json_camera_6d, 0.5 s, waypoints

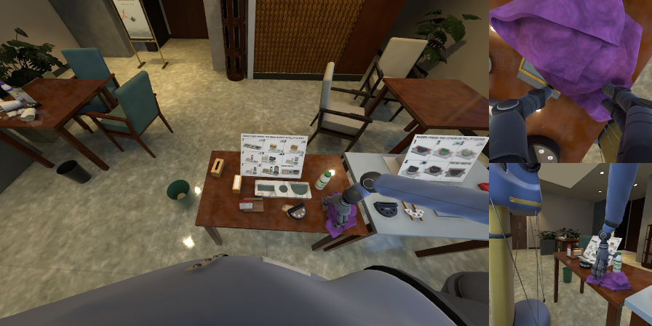R 508 292 968, 0 57 82, 28 79 -54, 93, tips 0 -46 180, 15 67 178, -15 72 178. Base. Camera 1742, 0 -60 -80
{"arm": {"position": [0.508, 0.292, 0.968], "rotation": [0.960, -0.233, 0.155, 0.280, 0.791, -0.544], "gripper": 0.093, "thumb": [0.000, -0.046, 0.180], "index": [0.015, 0.067, 0.178], "middle": [-0.015, 0.072, 0.178]}, "base": [0.000, 0.000, 0.000]}

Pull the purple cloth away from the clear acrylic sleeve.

{"arm": {"position": [0.508, 0.298, 0.972], "rotation": [0.961, -0.226, 0.156, 0.275, 0.794, -0.542], "gripper": 0.094, "thumb": [0.000, -0.044, 0.180], "index": [0.015, 0.073, 0.178], "middle": [-0.015, 0.072, 0.178]}, "base": [0.000, 0.000, 0.000]}
